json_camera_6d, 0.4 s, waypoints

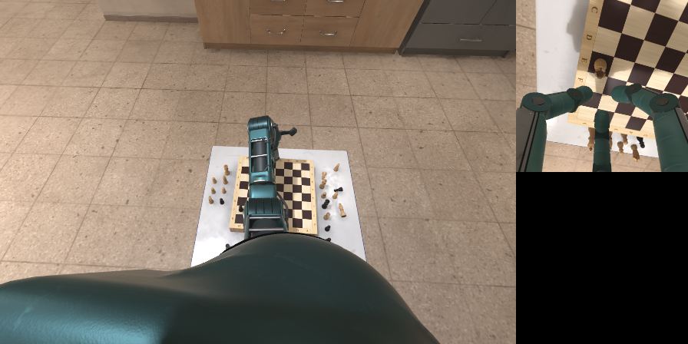R 31 -61 906, 0 52 86, -33 81 -49, 26, tips 0 -21 152, 19 11 152, -19 11 152. Camera 1264, 0 -51 -86
{"arm": {"position": [0.031, -0.061, 0.906], "rotation": [0.945, 0.280, -0.169, -0.327, 0.809, -0.489], "gripper": 0.026, "thumb": [0.000, -0.021, 0.152], "index": [0.019, 0.011, 0.152], "middle": [-0.019, 0.011, 0.152]}}

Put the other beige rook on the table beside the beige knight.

{"arm": {"position": [0.056, -0.067, 0.910], "rotation": [0.957, 0.251, -0.148, -0.292, 0.820, -0.492], "gripper": 0.027, "thumb": [0.000, -0.021, 0.152], "index": [0.019, 0.011, 0.152], "middle": [-0.019, 0.011, 0.152]}}
